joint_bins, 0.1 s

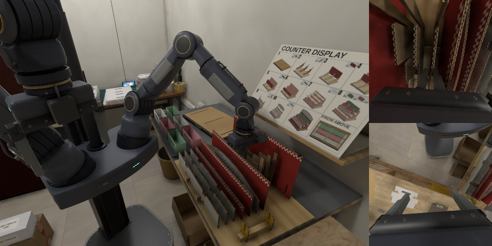R joints -9 10 15 84 -21 94 24, 408 -180 378, 0 0 -100, 0 100 0, 110. L joints 6 38 -11 86 -16 52 -31, 515 337 90, 0 0 -100, -45 -90 0, 15. Torso joints 592. Base. Camera 759 -250 585, -60 64 -47, 75 67 -4

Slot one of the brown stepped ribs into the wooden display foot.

128 128 128 128 128 128 128 255 128 129 128 128 128 128 128 34 128 128 128 128
